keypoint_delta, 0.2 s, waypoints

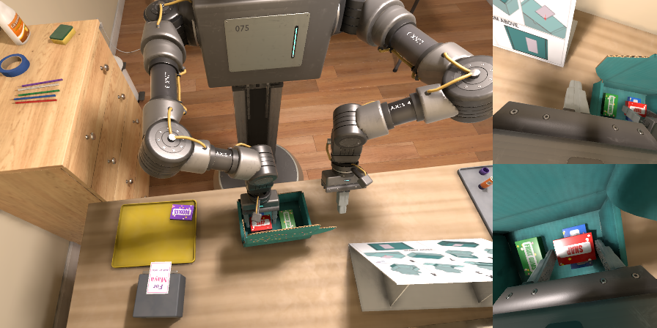R 20 902 297, 4 95 -30, -99 0 -12, 75. L 252 794 298, 6 82 -56, -99 0 -12, 0. Base. Camera 1775, -3 87 49, 100 3 0

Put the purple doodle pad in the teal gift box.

R500493501 L500500500495500499504500500 B500500500
